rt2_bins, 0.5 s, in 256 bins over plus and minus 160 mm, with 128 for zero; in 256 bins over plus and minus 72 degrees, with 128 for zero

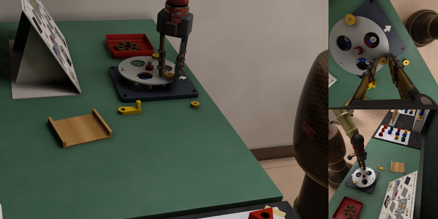R 565 -222 79, 0 0 -100, -81 58 0, 34. Camera 1029 952 693, -31 -80 -51, -95 31 9

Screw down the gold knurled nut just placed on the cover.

0 127 128 128 128 129 233 226
